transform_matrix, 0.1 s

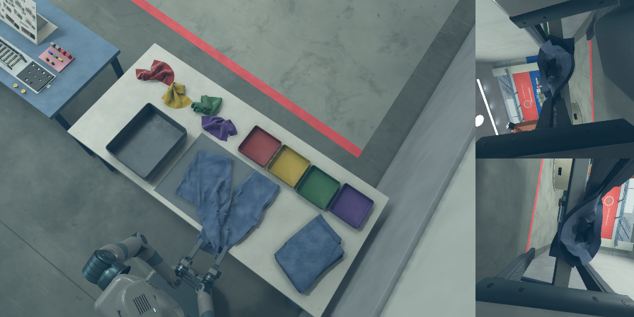R 471 -90 756, 98 12 -16, 16 2 99, 100. L 428 51 810, 100 4 -2, -2 0 -100, 7. Base. Camera 273 -190 2976, 30 16 -94, 58 -81 5
right matrix: -0.125 0.155 0.980 0.471 0.992 0.017 0.124 -0.090 0.003 0.988 -0.156 0.756; gripper: 0.100
left matrix: 0.040 -0.022 0.999 0.428 -0.999 -0.001 0.040 0.051 0.001 -1.000 -0.022 0.810; gripper: 0.007
base: 0.000 0.000 0.000

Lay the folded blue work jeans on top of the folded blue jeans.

right matrix: -0.125 0.156 0.980 0.462 0.992 0.018 0.124 -0.091 0.002 0.988 -0.157 0.755
left matrix: 0.041 -0.020 0.999 0.428 -0.999 -0.001 0.041 0.051 0.001 -1.000 -0.020 0.810; gripper: 0.006
